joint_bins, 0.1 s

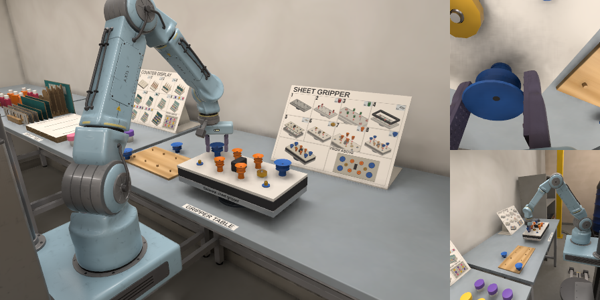R joints -27 28 -21 114 5 47 -58, 501 89 970, 0 2 -100, -65 76 2, 47. Torso joints 530. Base. Camera -243 -644 1370, 69 62 -37, 66 -75 -4

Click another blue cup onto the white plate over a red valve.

127 127 128 129 128 127 129 206 128 128 128 128
